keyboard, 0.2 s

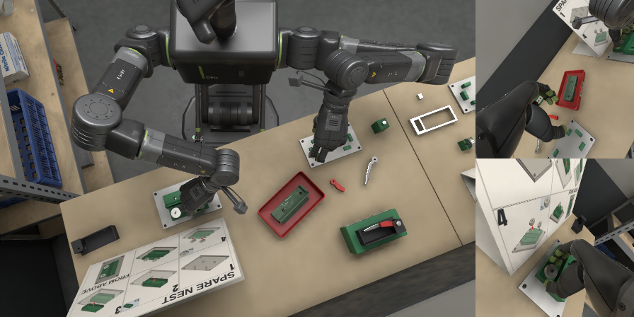R -110 955 92, 0 100 0, -85 0 -53, 37, tips 15 21 124, 24 73 125, 6 73 125, -10 39 64, -22 39 59. L 205 817 241, 0 100 0, 9 0 100, 52, tips 15 -13 124, 23 -80 125, 6 -81 125, -10 -41 66, -21 -39 59. Base. Camera 1009, 0 97 23, 100 0 0

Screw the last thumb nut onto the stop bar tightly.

R> r1 q8 x1 L> x1
